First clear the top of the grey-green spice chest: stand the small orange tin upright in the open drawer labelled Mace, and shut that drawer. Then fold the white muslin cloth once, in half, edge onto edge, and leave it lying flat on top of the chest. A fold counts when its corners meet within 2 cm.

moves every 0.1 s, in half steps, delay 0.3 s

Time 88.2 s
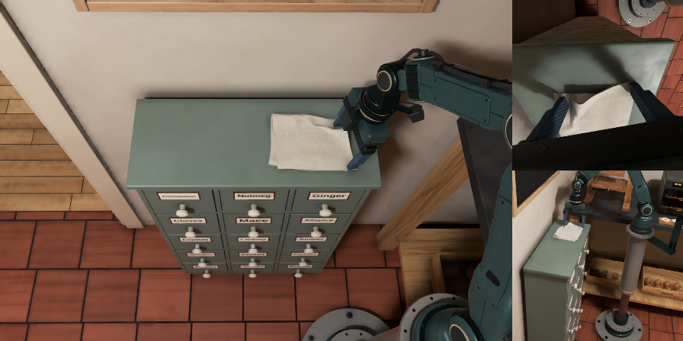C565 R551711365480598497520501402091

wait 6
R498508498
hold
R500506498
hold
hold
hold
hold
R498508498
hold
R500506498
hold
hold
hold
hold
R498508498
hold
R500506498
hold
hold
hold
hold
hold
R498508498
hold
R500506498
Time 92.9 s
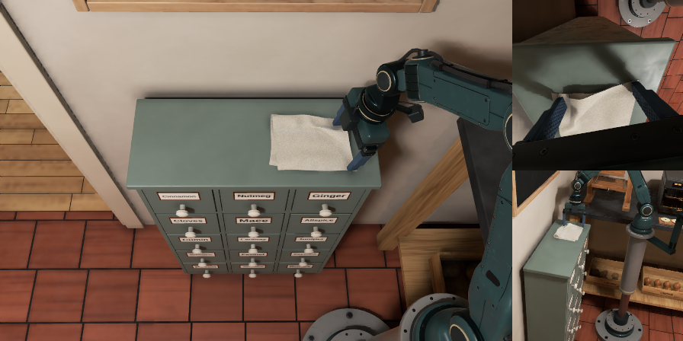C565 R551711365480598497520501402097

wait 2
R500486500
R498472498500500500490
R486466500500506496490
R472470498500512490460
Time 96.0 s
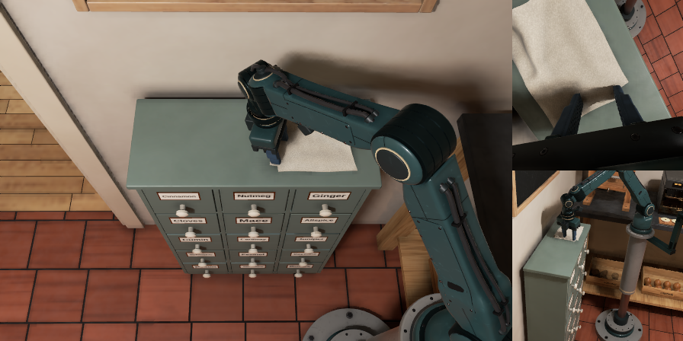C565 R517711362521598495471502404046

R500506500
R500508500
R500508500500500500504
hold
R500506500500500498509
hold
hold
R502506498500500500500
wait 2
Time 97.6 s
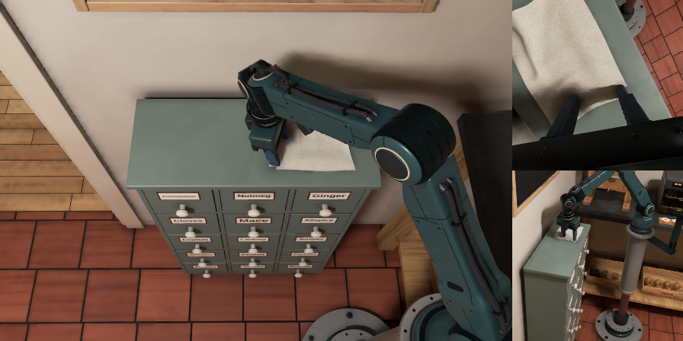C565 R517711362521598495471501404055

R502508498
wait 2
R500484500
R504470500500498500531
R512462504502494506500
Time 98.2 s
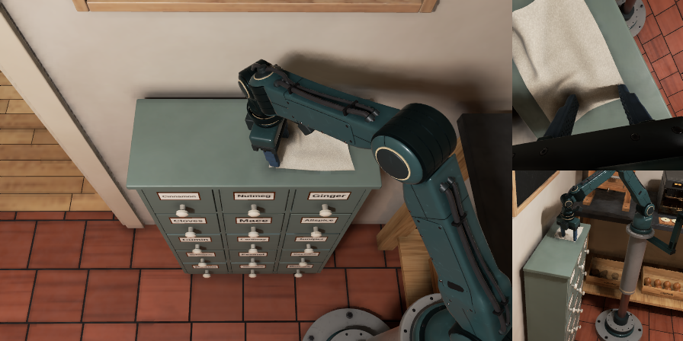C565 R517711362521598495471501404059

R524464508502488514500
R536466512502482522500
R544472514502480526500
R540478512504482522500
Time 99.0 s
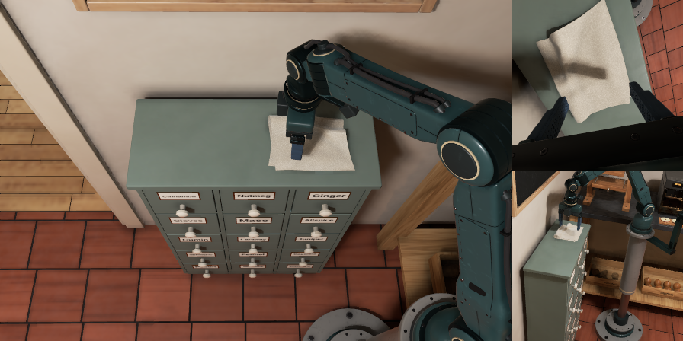C565 R527700365503600500487500401090

hold
R492506498500502494460
R480516494500504486500
R468526490498508478500
R460530488498510474500
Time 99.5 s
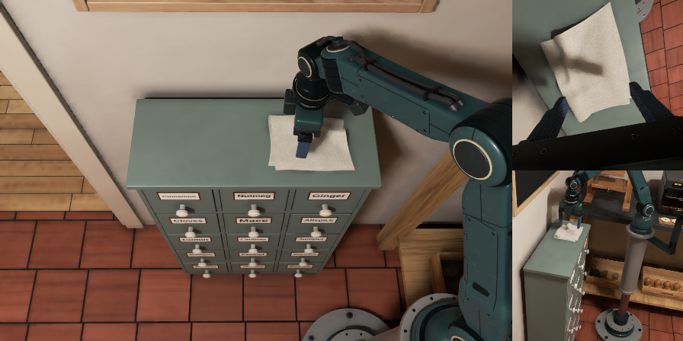C565 R528699365499600500489500401090

R460532488498510476500
R466530488500508482500
R478528492500504490500
R486526494
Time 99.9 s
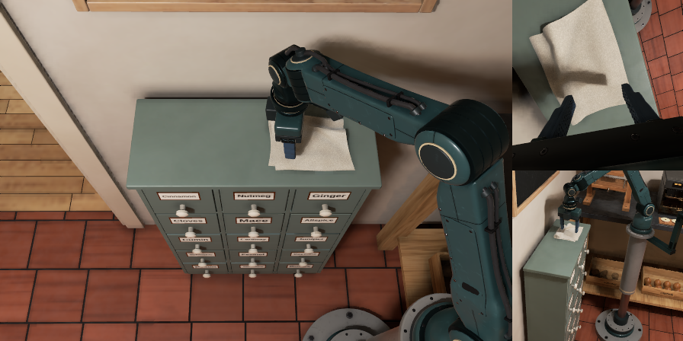C565 R522704364513599498484500401059

R492518496500500498500
R496506498
hold
hold
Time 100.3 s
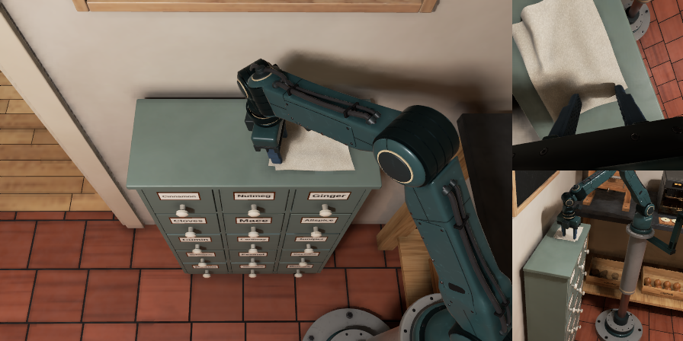C565 R517710362522598497480501402050

hold
R502502500
R502506500
R502508500
R502508500
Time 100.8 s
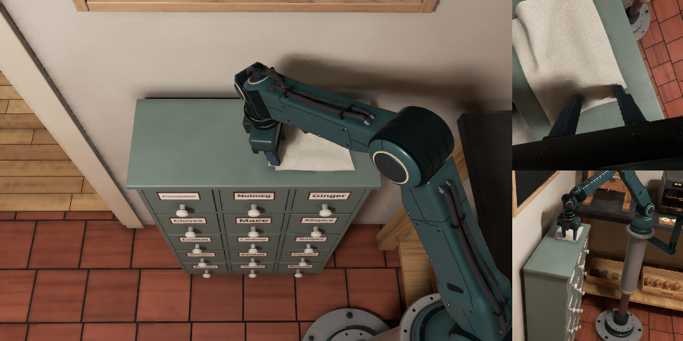C565 R516710361522597497480501402050

hold
R502508500500500500504
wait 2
R502506500
hold
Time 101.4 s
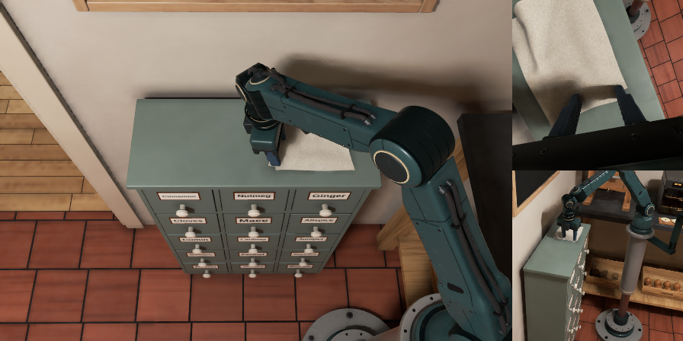C565 R516711362522598497480501402050

R500502498
R500500498500500500505
R500502500
R500504500500500500504
R502506500
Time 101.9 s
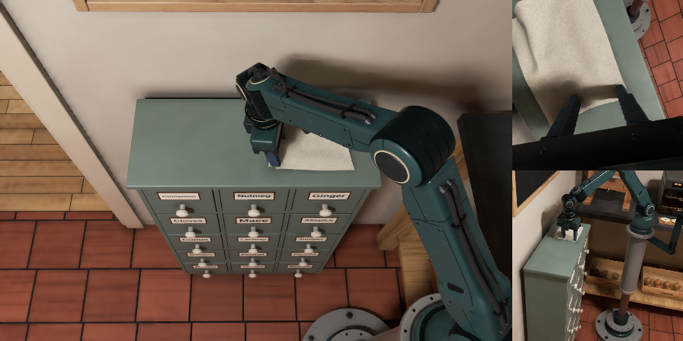C565 R516711362522598497480502402054

R502506500500500498505
hold
R500506498
R500506498500500500500
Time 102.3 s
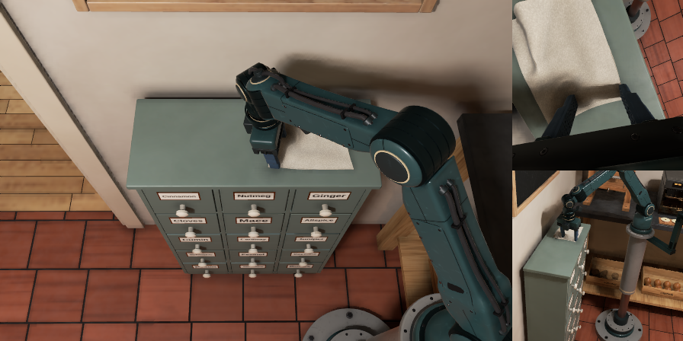C565 R516711362521598497480502402063

hold
hold
R498486500
R498472502500498502513
R510460510500492512500
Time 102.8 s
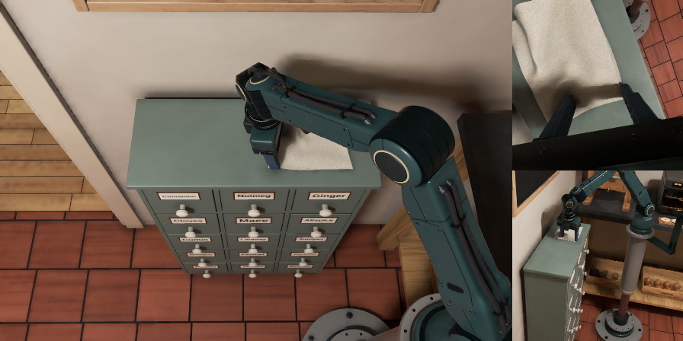C565 R516711362522598497480501402067

R524458518502488520500
R528462520502490522500
R522472514500492516500
R514484508500494510500
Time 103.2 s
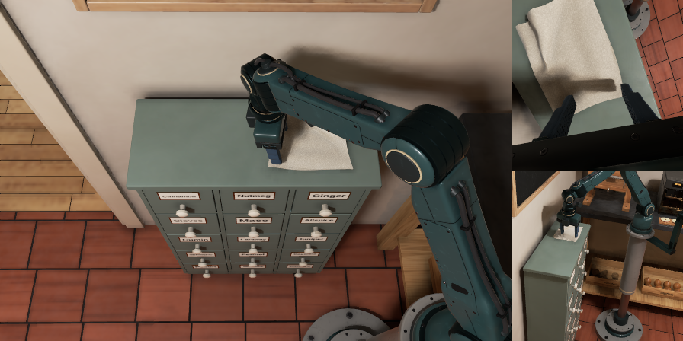C565 R518705363517599498484501401068

hold
R500500500500500500500
R500500500
hold
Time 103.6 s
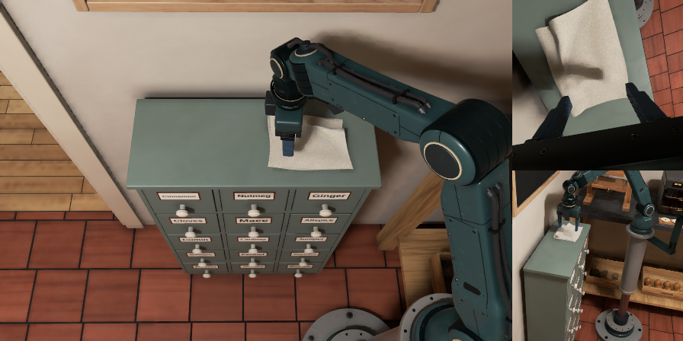C565 R521700365507600499489500401080

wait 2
R504500494502494496520
R508500486504486492500
R514498476508478488500
R518498470510474486500
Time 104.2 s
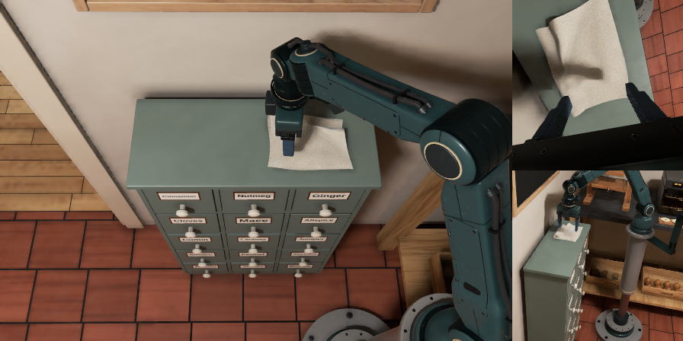C565 R522700365507600499489500401080

R520498466510470484500
R520498466510468482500
R520498466512468482500
R520498468512470482500
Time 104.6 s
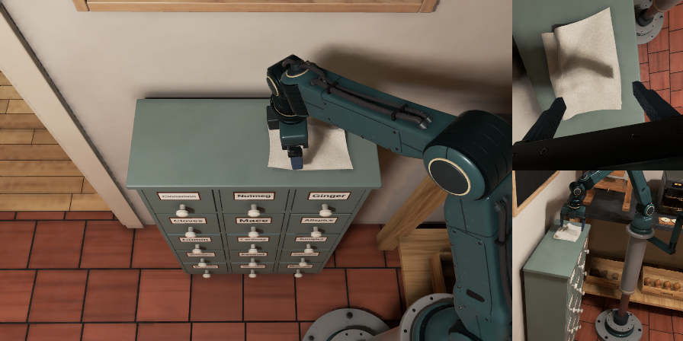C565 R524700361514599506503505400099

R520498468510470482500
R520498468510470482500
R518500468510468482500
R518504468510468482500
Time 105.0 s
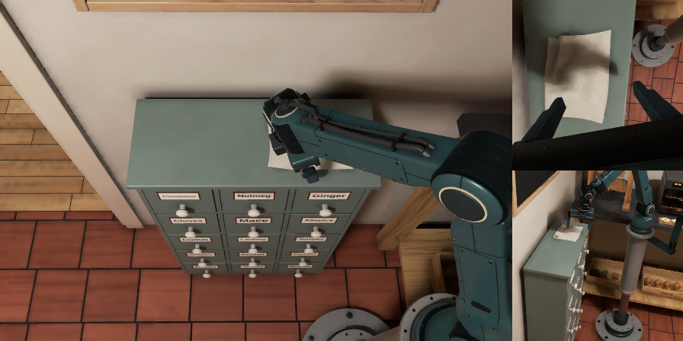C565 R529699353525595519530512405100

R518510470510470484500
R516514472510470484500
R516518474512470482500
R514520474512470482500
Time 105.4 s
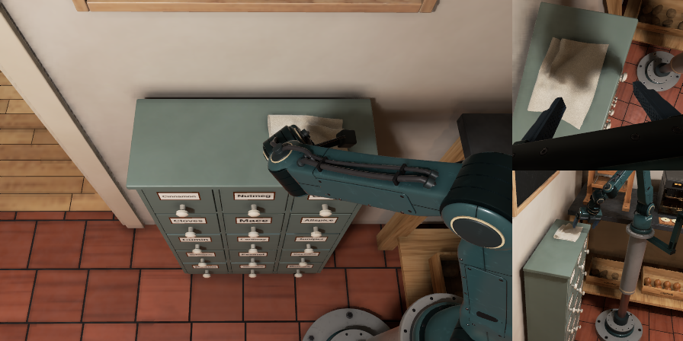C565 R533700346531589533552513416100

R516520472510468482500
R516520474510468482500
R514520474510470484500
R514520474510470484500
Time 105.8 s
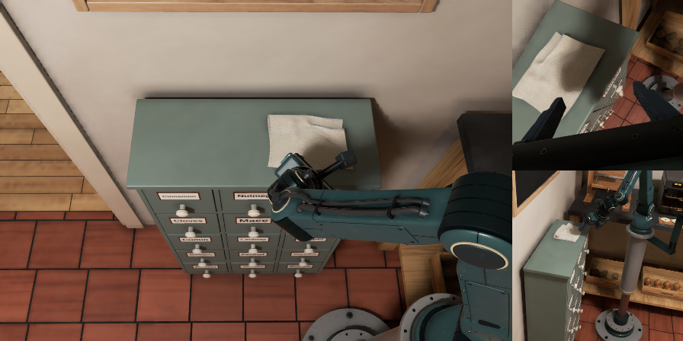C565 R535703341533583545569512428100

R514520474510470484500
R512518474510472484500
R510514480508478486500
R506510486506484490500
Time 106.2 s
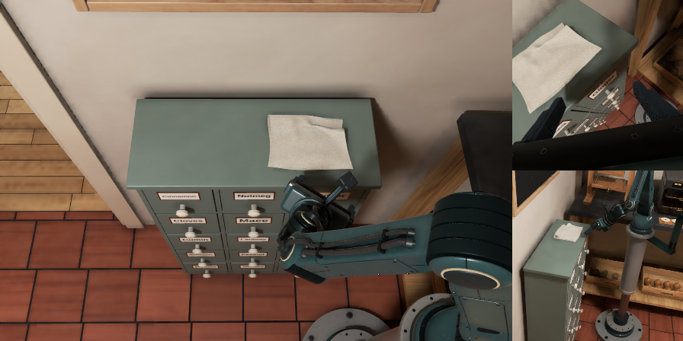C565 R539708335530574560586506449100

R504506492
R502502498500496498500
R500500500
R500500500500500500500
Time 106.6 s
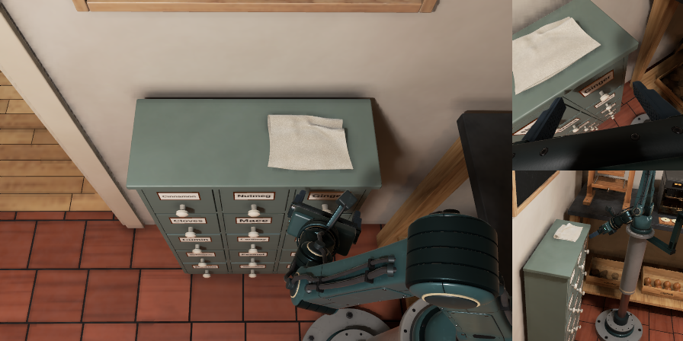C565 R540710331527568568593500463100

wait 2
R496482492
R494462484
R490440474
R488428468
